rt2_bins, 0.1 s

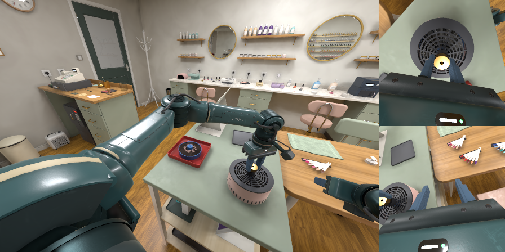R 558 -134 175, 76 14 -63, 18 -98 -1, 62. L 537 80 126, 0 -1 -100, -80 59 0, 34. Base. Head 39 30. Camera 100 56 525, 67 54 -51, 63 -78 0

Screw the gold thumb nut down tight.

0 128 128 128 128 128 128 111 128 128 128 128 128 86 254 128 128 128 128 128
